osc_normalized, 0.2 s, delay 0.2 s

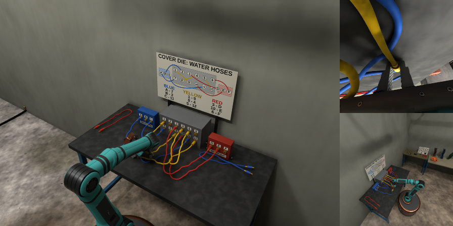R 445 23 17, 10 61 -78, -99 17 0, 16. Base. Camera -718 -495 1220, 80 19 -57, 22 -97 0

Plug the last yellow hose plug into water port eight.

[0.002, -0.005, 0.087, 0.000, 0.001, -0.007, 1.00, 0.000, 0.000, 0.000]
